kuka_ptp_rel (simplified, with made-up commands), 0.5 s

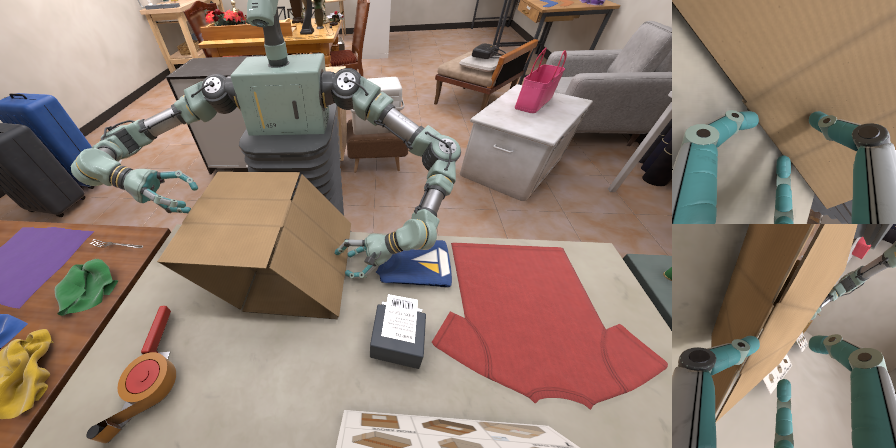R joints 55 64 -45 104 -71 79 99, 453 -204 1056, 4 90 -43, 2 43 90, 62, tips 0 -39 146, 34 20 146, -34 20 146. L joints 50 57 -68 82 -69 75 -113, 466 225 830, -3 -85 -53, -2 -53 85, 64, tips 0 40 146, 35 -20 147, -35 -20 146. Torso joints 352. Base. Camera 1032 293 1561, -70 -11 -71, -9 99 -7

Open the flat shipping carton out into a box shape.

R: PTP_REL {A1 0.73, A2 -0.39, A3 0.01, A4 0.53, A5 -0.32, A6 -0.24, A7 1.41}
R: GRIP(68.3)
L: PTP_REL {A1 0.08, A2 -0.05, A3 -0.02, A4 -0.04, A5 -0.01, A6 0.03, A7 0.05}
L: GRIP(49.0)
